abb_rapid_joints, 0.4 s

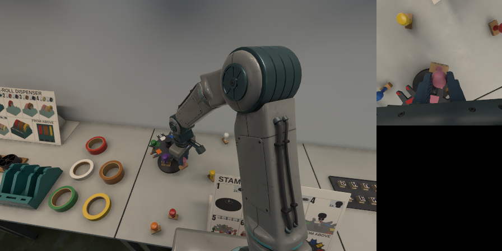R joints -18 31 17 118 -16 33 -15, 435 233 163, 0 0 -100, -88 48 0, 26. Torso joints 581. Base. Camera 4 160 814, 70 8 -71, 12 -99 0
MoveAbsJ [-17.7,30.9,17.1,117.8,-15.7,33.5,-15.4], vmax, fine, tool0;
g_MoveTo 25.6;
Set_torso [580.7];
Set_base [0.0,0.0,0.0];

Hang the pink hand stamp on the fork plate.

MoveAbsJ [-18.0,32.1,17.2,115.7,-15.8,34.3,-15.6], vmax, fine, tool0;
g_MoveTo 0.4;
